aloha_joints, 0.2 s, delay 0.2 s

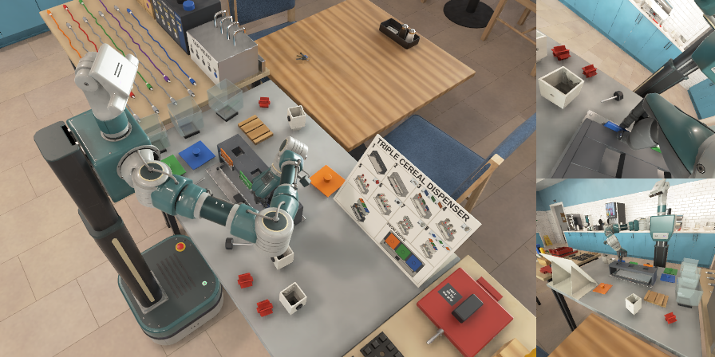R joints 83 62 -95 107 112 -105 -127, 366 -255 125, -1 -2 -100, -100 10 1, 0, tips 15 36 125, 17 51 126, 6 44 69, -10 41 61, -22 40 56. Torso joints 649. Base. Camera -67 -862 1320, 34 47 -82, 81 -59 0
[1.450, 1.075, -1.656, 1.861, 1.958, -1.833, -2.212, 0.00, 0.015, 0.036, 0.125, 0.017, 0.051, 0.126, 0.006, 0.044, 0.069, -0.010, 0.041, 0.061, -0.022, 0.040, 0.056, 0.649, 0.000, 0.000, 0.000]

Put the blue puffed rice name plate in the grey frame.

[1.448, 1.074, -1.657, 1.859, 1.958, -1.832, -2.214, 0.05, 0.015, 0.029, 0.125, 0.015, 0.062, 0.126, 0.006, 0.044, 0.071, -0.010, 0.041, 0.062, -0.022, 0.040, 0.056, 0.649, 0.000, 0.000, 0.000]
